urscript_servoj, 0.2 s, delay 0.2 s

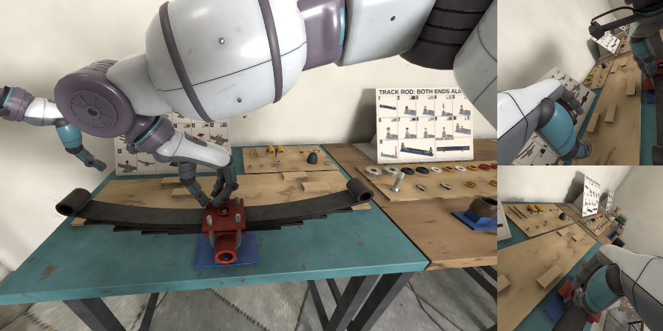R joints 155 11 -104 109 105 -110 166, 598 56 119, 0 0 -100, 26 -97 0, 4, tips 20 45 153, 34 69 154, 8 69 153. L joints -23 105 70 110 116 -46 -20, 718 299 169, 17 -20 -97, -63 73 -26, 57, tips 21 -19 153, 30 -97 155, 6 -96 155. Torso joints 273. Base. Head -4 31. Camera 269 -5 395, 85 -6 -52, -7 -100 0
servoj([2.6980, 0.1911, -1.8156, 1.9060, 1.8384, -1.9244, 2.8983]) # right
rq_move(247) # right
set_thumb([0.020, 0.045, 0.153]) # right
set_index([0.034, 0.069, 0.154]) # right
set_middle([0.008, 0.069, 0.153]) # right
servoj([-0.4095, 1.8410, 1.2272, 1.9273, 2.0283, -0.8010, -0.3470]) # left
rq_move(133) # left
set_thumb([0.021, -0.019, 0.153]) # left
set_index([0.030, -0.097, 0.155]) # left
set_middle([0.006, -0.096, 0.155]) # left
set_torso([0.273])
set_base([0.000, 0.000, 0.0000])
set_head([-0.0696, 0.5418])

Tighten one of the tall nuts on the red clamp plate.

servoj([2.6997, 0.1941, -1.8147, 1.9081, 1.8413, -1.9256, 2.9032]) # right
rq_move(243) # right
set_thumb([0.020, 0.044, 0.153]) # right
set_index([0.034, 0.070, 0.154]) # right
set_middle([0.008, 0.070, 0.153]) # right
rq_move(134) # left
set_base([0.000, 0.000, -0.0001])
